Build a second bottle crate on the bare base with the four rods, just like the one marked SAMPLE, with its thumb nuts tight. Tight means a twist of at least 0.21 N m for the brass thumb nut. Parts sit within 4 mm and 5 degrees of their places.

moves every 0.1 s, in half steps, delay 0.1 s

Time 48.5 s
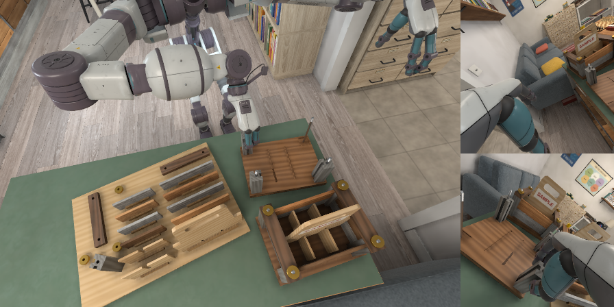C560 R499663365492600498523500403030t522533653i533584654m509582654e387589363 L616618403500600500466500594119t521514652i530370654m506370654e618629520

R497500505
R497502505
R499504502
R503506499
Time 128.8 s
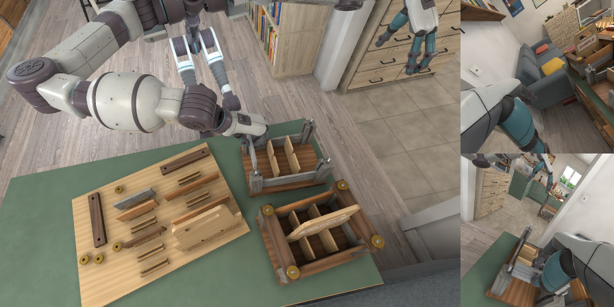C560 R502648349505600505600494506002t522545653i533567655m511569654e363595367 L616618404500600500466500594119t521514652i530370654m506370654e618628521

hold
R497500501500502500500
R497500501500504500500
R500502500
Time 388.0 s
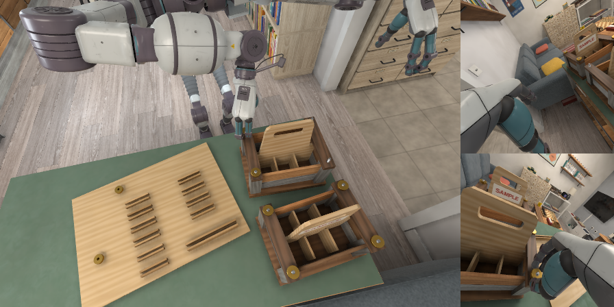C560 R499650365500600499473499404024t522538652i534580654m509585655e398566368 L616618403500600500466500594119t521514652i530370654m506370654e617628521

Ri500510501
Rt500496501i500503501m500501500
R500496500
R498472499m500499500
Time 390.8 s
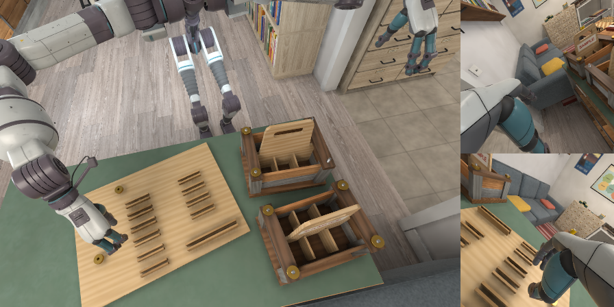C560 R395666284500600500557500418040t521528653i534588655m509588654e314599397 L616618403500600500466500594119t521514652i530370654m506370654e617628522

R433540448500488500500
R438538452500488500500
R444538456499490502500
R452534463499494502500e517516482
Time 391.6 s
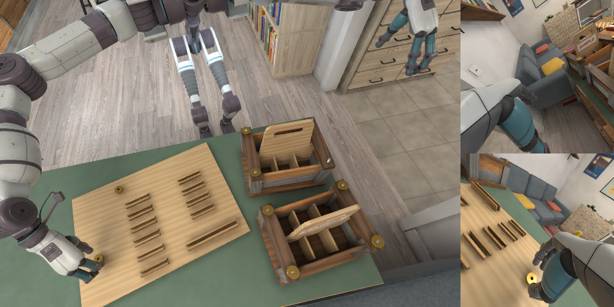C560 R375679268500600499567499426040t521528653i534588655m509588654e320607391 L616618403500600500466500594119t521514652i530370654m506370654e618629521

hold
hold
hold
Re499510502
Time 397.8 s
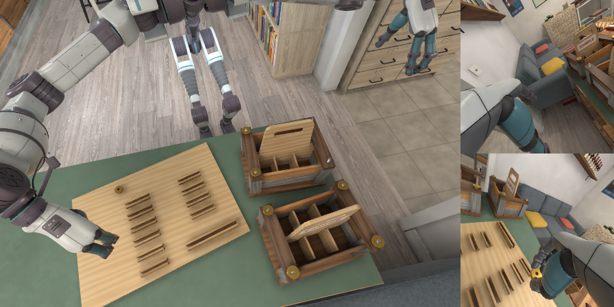C560 R404642278500600500583500444017t521539653i534577655m508575654e328619385 L616618403500600500466500594119t521514652i530370654m506370654e618628521

R611436539502480501500e547476467
R613444540502482501500
R618450540501482498500t505532487
R619458541501482498500
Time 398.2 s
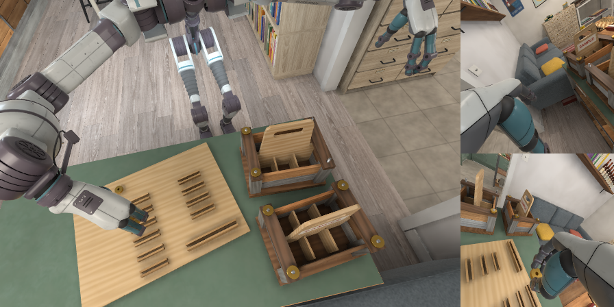C560 R429629287499600500590501457017t521539653i534577655m508575654e338615378 L616618403500600500466500594119t521514652i530370654m506370654e618628521

R619462541500482500500e563484467
R621466542500482500500e567480467
R623468543501482498500e571482469
R623474543501482498500
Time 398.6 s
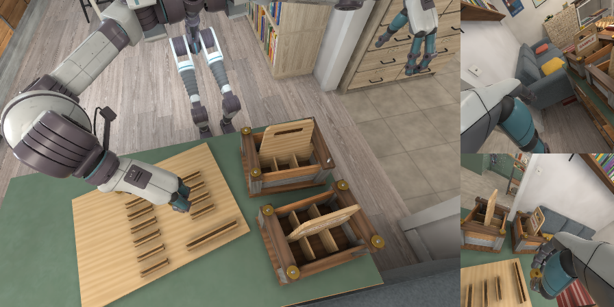C560 R455621296499600500595501469017t522539653i534577655m508575654e352612371 L616618403500600500466500594119t521514652i530370654m506370654e618628521

R623476543501482498500
R625478544501484498500
R625480544498484499500e586484478
R623484543498484499500e590480480
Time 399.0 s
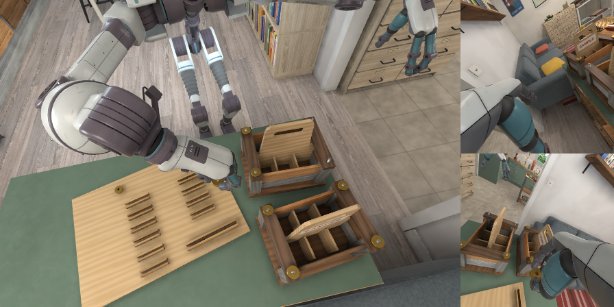C560 R482616306500600500598500482017t522539653i534577655m508575654e370610364 L616618403500600500466500594119t521514652i530370654m506370654e618628521

R622486545500484500500e591484486
R620492544501484498500e594490490
R618494540499486497500e595488492
R611500539498486499500e592492498
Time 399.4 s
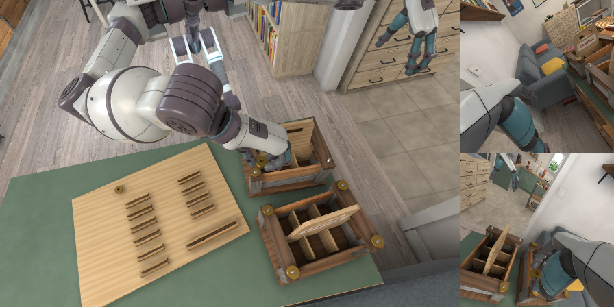C560 R509613315500600500600500494017t522539653i534577655m508575654e391606361 L616618403500600500466500594119t521514652i530370654m506370654e617628521

R609504540498486499500t505532488i496480492m499485493e592492500
R605508538498486499500e589496505
R599516537500488500500e586496508
R594524534501488498500
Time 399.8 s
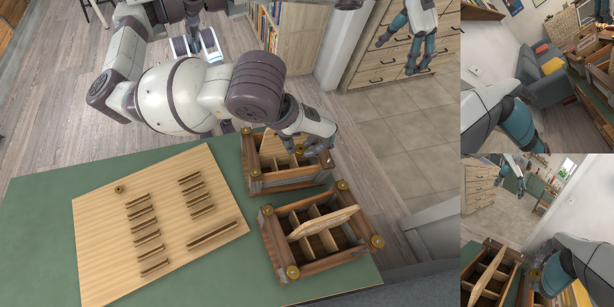C560 R533615323499600500600501505017t522539653i533577655m507574654e411604361 L616618403500600500466500594119t521514652i530370654m506370654e617628521

R586530531499488497500
R577540526498490499500
R569546524498492499500
R557554521498494499500e542522511
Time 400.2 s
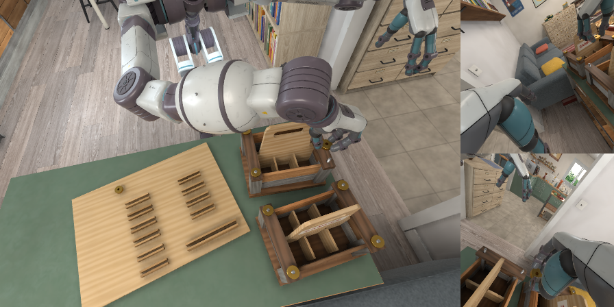C560 R551622330499600500599501513017t522539653i533577655m507574653e428606364 L616618403500600500466500594119t521514652i530370654m506370654e618628521

R543562518498494499500t503532488m501487494e530528508
R531564511e518530506
R521564508501498498500
R511556504
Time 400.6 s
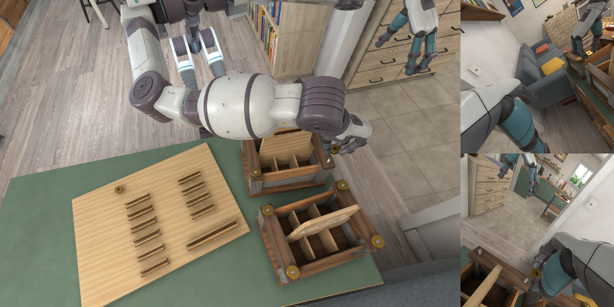C560 R560635333500600500599500517017t522538653i533577655m508574654e436611366 L616618403500600500466500594119t521514652i530370654m506370654e618628521

R503546502
R500524500
R500508500
hold
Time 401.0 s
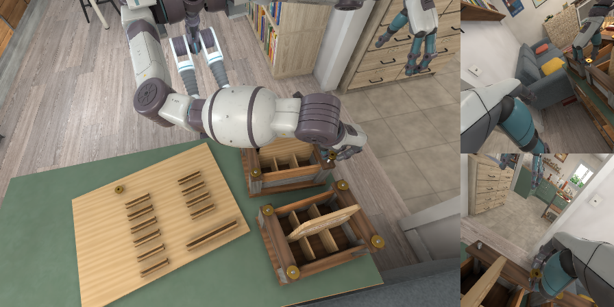C560 R561644333500600500599500517017t522538653i533577655m509574654e436617367 L616618403500600500466500594119t521514652i530370654m506370654e618628521

hold
R499500497
R499502497499498502500
R499508497
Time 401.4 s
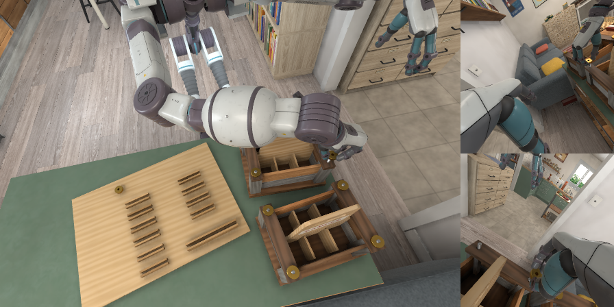C560 R561644333500600500599500517017t522538653i533577655m509574654e436617367 L616618403500600500466500594119t521514652i530370654m506370654e617628521

R500512500
R500514500
R500514500
Rt502532487i497480492
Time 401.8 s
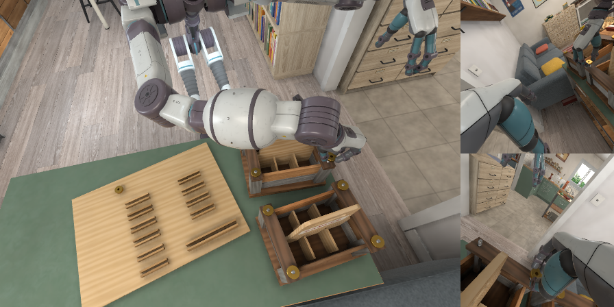C560 R561646333499600500598501518017t522538653i533577655m509574654e436618367 L616618403500600500466500594119t521514652i530370654m506370654e617628521

hold
hold
R500506500
R500512500
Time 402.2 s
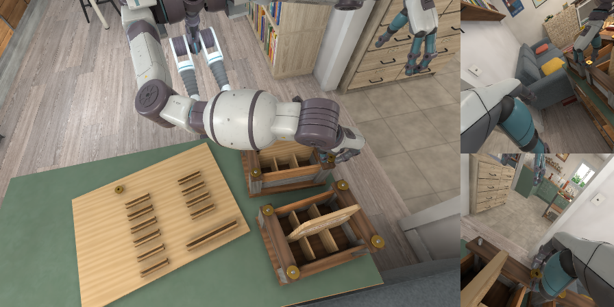C560 R561647333500600500598501518017t521538653i534576654m509575654e436619367 L616618403500600500466500594119t521514652i530370654m506370654e618628521

R500512500
R500508500
R500504500
hold
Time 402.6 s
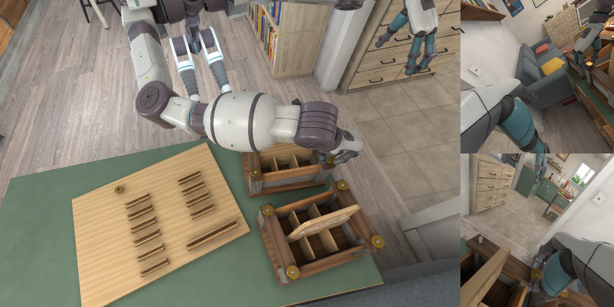C560 R561649333499600500598501518017t521538653i534576654m509575654e436620367 L616618403500600500466500594119t521514652i530370654m506370654e618628521

hold
R499500502501528498500t503532489m499487495e470498492
R498500503500554496500t503530489i497482493m499488495
R500500504500562496500t504530490i497483494
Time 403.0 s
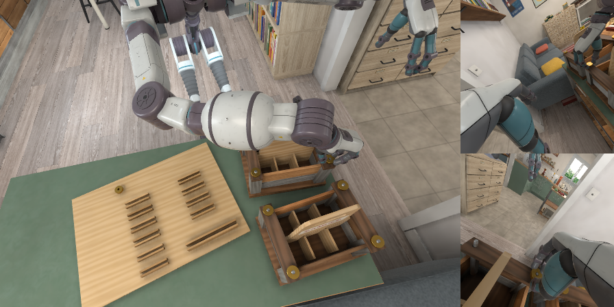C560 R561649333500600500600500504017t520538653i534575654m508575654e433620366 L616618403500600500466500594119t521514652i530370654m506370654e617628521

R502500501499564497500t505528490i497484494m500488495
R503498502499566497500t506527491m500488495e479480492
R503498499499566497500m500489495
R504498498498568499500t505526492i496485495m500489496
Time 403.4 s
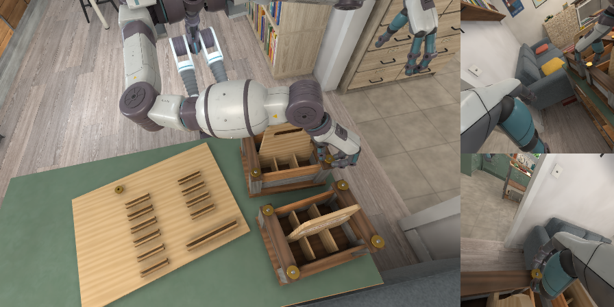C560 R561649333502600499590498456017t520538653i535575654m508575654e426618364 L616618403500600500466500594119t521514652i530370654m506370654e617628521

R504496498498570499500m500490496
R504496498498572499500e535476507
R503496499499572502500i497486494m500491496
R503496499499572502500t505526492i498487495m500492497
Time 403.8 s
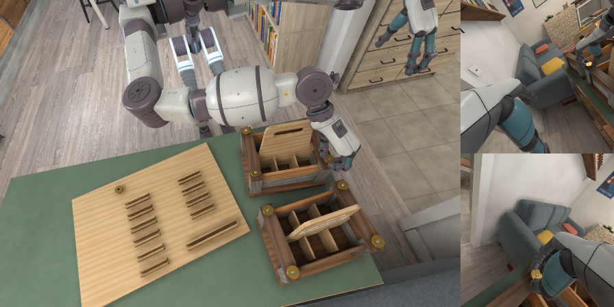C560 R561649333503600498555497417017t520536653i534575654m508574654e429615365 L616618403500600500466500594119t521514652i530370654m506370654e617628521

R502498501499572502500e567482520
R502498501499572502500
R503498502500572504500t504519495i498490497m500494498
R502500504500572504500t501506499i499497499m500498499e581472535
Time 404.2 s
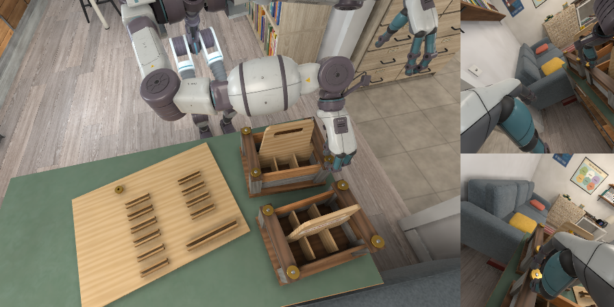C560 R561649333502600498505498400017t520537653i534574654m508575654e442612368 L616618403500600500466500594119t521514652i530370654m506370654e618628521

R502500504501566503500t500499500i499500500m500500499e570448534
R503502502501542503500i499500500m500500499e548454525
R504502498503516502500t500499500i499500500m500501500
Rt500499500i500501500
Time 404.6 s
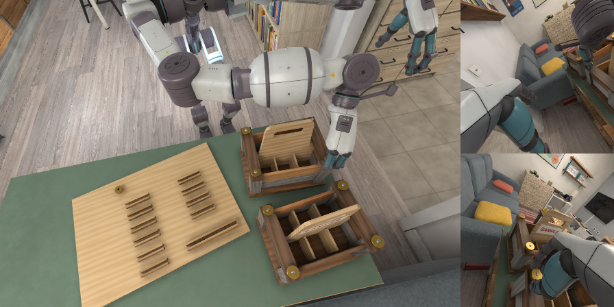C560 R561649333500600499466499406021t519535653i534576655m508576654e456604374 L616618403500600500466500594119t521514652i530370654m506370654e617628521

Rt501497500i500503500m500502500e502492501
R502502501t501494500i500508500m500508500
Rt502492500i500511500m501513500
Rt501495500
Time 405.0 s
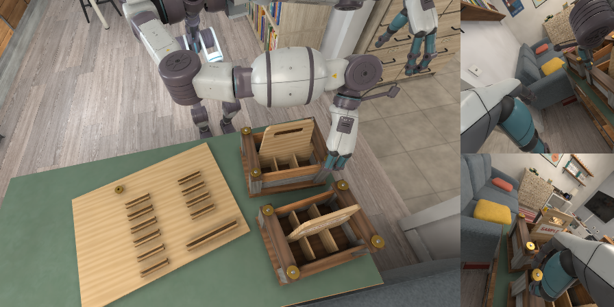C560 R562650333500600500466500406030t520531654i534581655m508582654e457603375 L616618403500600500466500594119t521514652i530370654m506370654e618628521

Rt501498500m501505500
hold
R498500499m500499500
hold
hold
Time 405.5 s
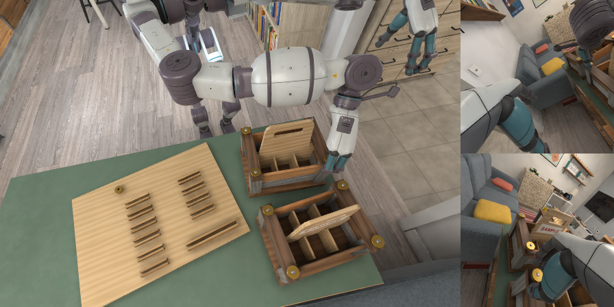C560 R562650333500600500466500406041t521527654i534588655m509589654e457603375 L616618403500600500466500594119t521514652i530370654m506370654e618628521

hold
R499500506497456501500e450486475
R497500510497412501500e402482455
R492496507498396499500e386494453
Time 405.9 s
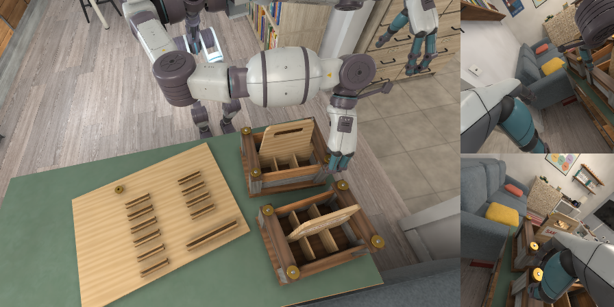C560 R562650334499600499488499401041t521527654i534588655m509589654e453602373 L616618403500600500466500594119t521514652i530370654m506370654e618628521

R493492500498396496500e394510459
R498494496498400496500e402520469
R500496493498406496500
R501496491499416495500
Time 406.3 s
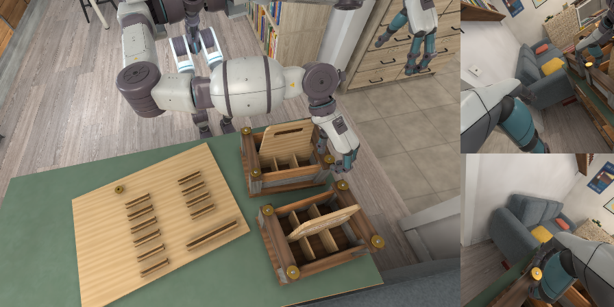C560 R561649334500600496559497420041t521527654i534588655m509589654e431602365 L616618403500600500466500594119t521514652i530370654m506370654e617628521

R501500491500422496500e464530491
R501500494502426497500e484526495
R503502499504430498500e496524500
R502504501504430498500
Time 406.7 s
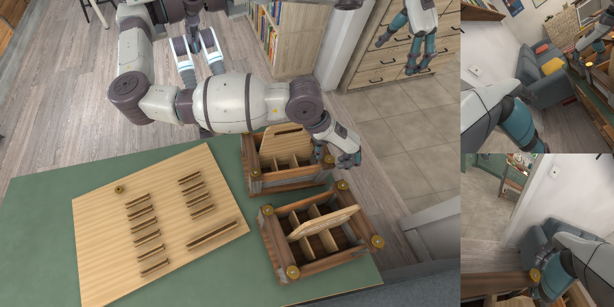C560 R561649333503600497594496465041t521527654i534588655m509589654e423608363 L616618403500600500466500594119t521514652i530370654m506370654e617628521

R501502503503430499500e528528507
R502504504501428498500t500503500i500499500m500499500
R501500505501424498500t500506500i500495500m500495500
R500504507502422501500t500509500i500492500m500492500
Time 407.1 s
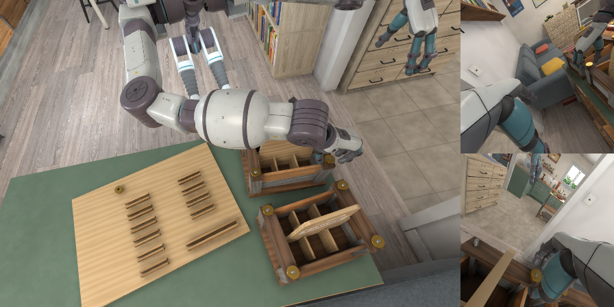C560 R561649333505600499598495518039t521528654i534588655m509588654e428614364 L616618403500600500466500594119t521514652i530370654m506370654e618628521

R500502504502426501500t500511500i500489500m500490500e593490531
R501502503501436503500t500511500i500489500m500489500
R501500498499462506500t501502499i499500500m500500499
R502500497497490510500t501513495i499498498m499497497
